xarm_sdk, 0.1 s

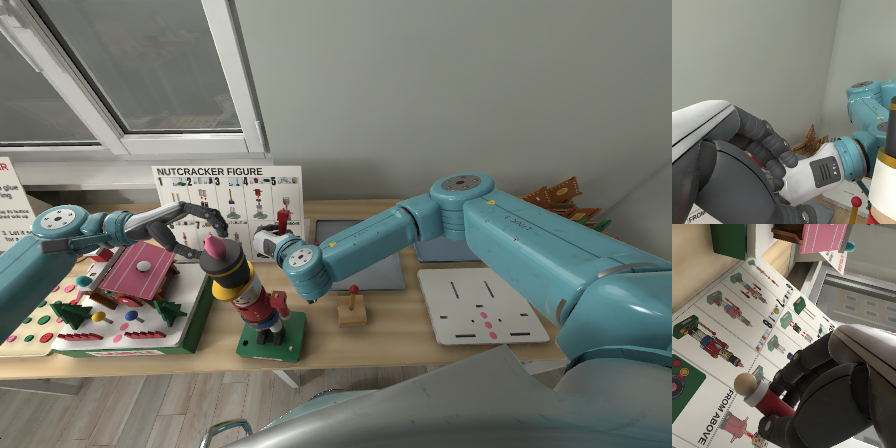R 494 9 193, 81 -31 -51, 39 92 6, 13, tips 15 33 124, 24 61 125, 6 62 125. L 425 136 282, -54 -69 -49, -59 72 -37, 36, tips 15 -21 124, 24 -72 125, 7 -72 125. Base. Head -16 48. Camera 111 -22 624, 64 -18 -74, -28 -96 0
right.set_servo_cartesian([493.5, 9.0, 192.9, 173.7, 59.5, 151.6])
right.set_gripper_position(115)
right.move_thumb(15.2, 33.2, 123.8)
right.move_index(23.5, 60.9, 125.2)
right.move_middle(5.7, 61.5, 124.7)
left.set_servo_cartesian([424.8, 136.0, 282.4, -143.3, -52.2, -171.3])
left.set_gripper_position(317)
left.move_thumb(15.2, -21.4, 124.0)
left.move_index(23.6, -72.1, 125.2)
left.move_middle(6.5, -72.2, 125.5)
base.move(0.0, 0.0, 0.0)
head.move(-16.0, 48.1)

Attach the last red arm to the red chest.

right.set_servo_cartesian([473.5, -3.6, 200.6, 174.7, 74.0, 155.3])
right.set_gripper_position(0)
right.move_thumb(16.1, 46.0, 119.2)
right.move_index(22.4, 53.4, 122.9)
right.move_middle(5.5, 54.9, 122.1)
left.set_servo_cartesian([441.2, 103.5, 270.1, -138.1, -63.4, -167.0])
left.set_gripper_position(315)
left.move_thumb(15.4, -21.3, 124.0)
left.move_index(23.3, -72.2, 125.1)
left.move_middle(6.3, -71.9, 124.8)
